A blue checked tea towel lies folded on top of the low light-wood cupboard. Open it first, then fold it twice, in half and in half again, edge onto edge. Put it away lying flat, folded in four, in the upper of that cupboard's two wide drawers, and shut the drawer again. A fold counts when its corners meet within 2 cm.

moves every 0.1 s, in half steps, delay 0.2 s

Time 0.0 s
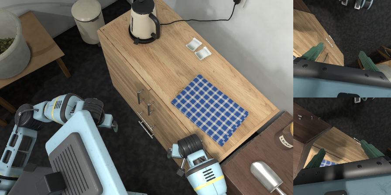C566 R532786306499600501401499512110e556734233 L445775337500600500401500513110e377754342

hold
R500504500 L500504500
R500516500e503520503 L500516500e500516503
R501534501e504538504 L500534503e500534506
R501548501e504546504 L500548503e500544508
R499546501499500501500e503542503 L501546501e500542508
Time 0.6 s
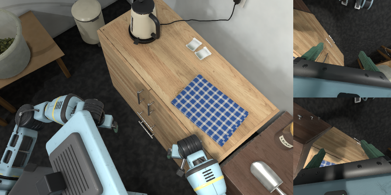C566 R532789306499600501401499512110e556736233 L445778337500600500401500513110e377755342

R500540500e500540503 L500542500e500540508
R500538500e499540501 L500538500e501538510
R500540500e499540499 L500540500e501542510
R499536499e497536497 L499536499e503538509
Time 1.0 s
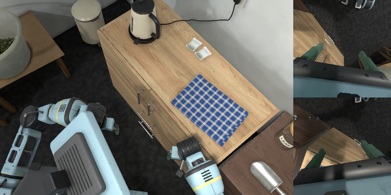C566 R532799306499600500401499512110e557745233 L445788337500600500401500513110e376765344

R499522499501500499500e495530494 L500522497e504528507
Re495512494 L500506497
R501500499
L500498500
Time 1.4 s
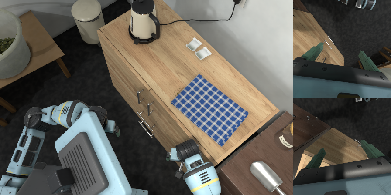C566 R532805306499600500401499512110e556753233 L445795337500600500401500513110e377773346

R500502500 L500502500
hold
hold
R501500501500498500500
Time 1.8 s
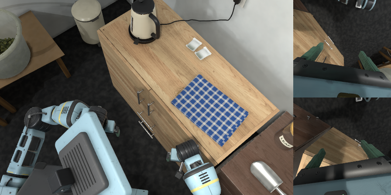C566 R532805306500600501401499512110e556753232 L445794337500600500401500513110e377773346

R504500502501494499500
R508500503504490499500
R513500505506486497500
R517500506504482496500
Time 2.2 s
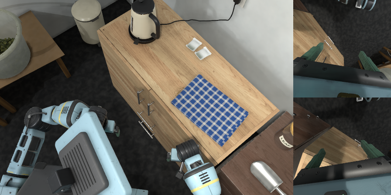C566 R533805306500600501401500510110e556753232 L445794337500600500401500513110e377773346

R521500508506476495500
R525500509507472493500e506520495
R525498509507468490500e507524496
R528498512506464489500e507522496
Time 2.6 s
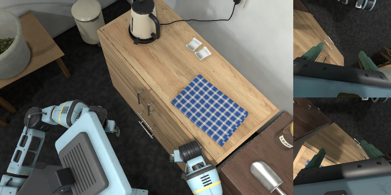C566 R536805308502600505400502496110e557756231 L445794337500600500401500513110e377773346

R531498512507462488500e506524495
R532500514506460486500e507526496
R533498515506456483500e507526499
R535496519506452480500e507528499
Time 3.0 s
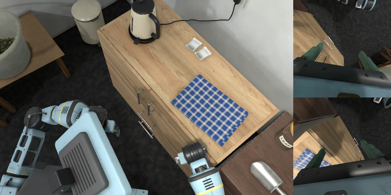C566 R543804311509599513406513467110e558761230 L445794337500600500401500513110e377773346

R535496519505452479500e507528502
R535496519502450479500e507528504
R535494522502448476500e507528507
R533492524499448473500e508530509
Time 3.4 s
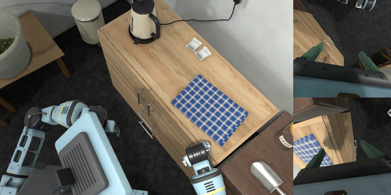C566 R551803315517596522427527437110e560767229 L445794337500600500401500513110e377773346

R532490525498450472500e507524513
R532488525497450470500e507526513
R529486525495450469500e507524513
R526484525494452467500e507522513
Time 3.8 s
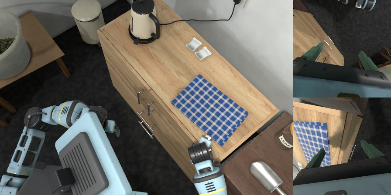C566 R557802319524593529458537417110e561773232 L445794337500600500401500513110e377773346

R526484525494454467500e505520514
R525482526491456467500e505516514
R523480525491458467500e504510519
R521478522490462469500e504510519
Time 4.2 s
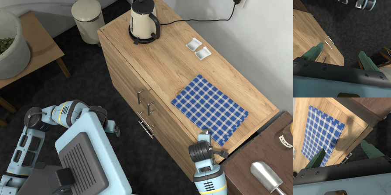C566 R564798326536586537505537407110e562778235 L445794337500600500401500513110e377773346

R518478522490464469500e504510519
R516480520488468470500e505508517
R514478517490472471500e502504514
R512478516491476476500e502502511
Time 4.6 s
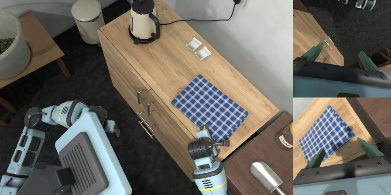C566 R568793331544579542540524411110e563780239 L445794337500600500401500513110e377773346

R509482513491478478500e502502511
R508484512492482480500e501502510
R508486509493486484500e501502510
R504488507495490489500
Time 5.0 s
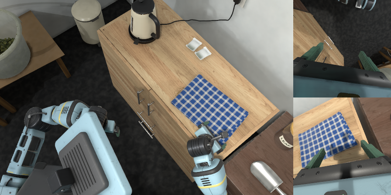C566 R571789334551574544558509419110e564781242 L445794337500600500401500513110e377773346

R503492506496492490500
R501496504
R501498501500498497500
hold
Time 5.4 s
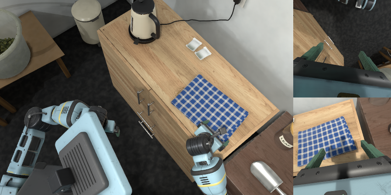C566 R572786335554571545564500423110e564781244 L445794337500600500401500513110e377773346

hold
R506514503500498500488
R511528506500496500467
R517538509499496501500
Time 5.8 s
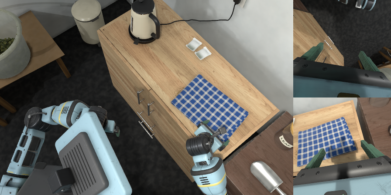C566 R572786335554570546565500424109e564781244 L445794337500600500401500513110e377773346

R518544510499494501468
R517548512500494500500
R517546512500494500479
R514536509500494500500e502506487
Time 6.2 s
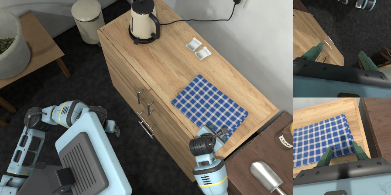C566 R575795338552571547568500426057e564781240 L445794337500600500401500513110e377773346

R511530506500494500500
R508526506
R507528504
R504526502
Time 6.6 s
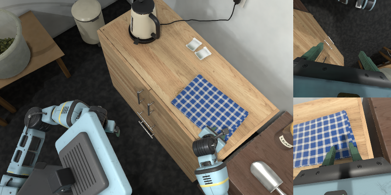C566 R578803339550571550571500429042e563782238 L445794337500600500401500513110e377773346

R503524500
R500514500
hold
hold
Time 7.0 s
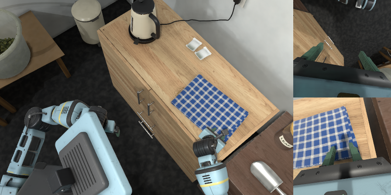C566 R579808340550571550571500429042e563782237 L445794337500600500401500513110e377773346

R500502500
R500504500
R500504500
R499504501
R500506500
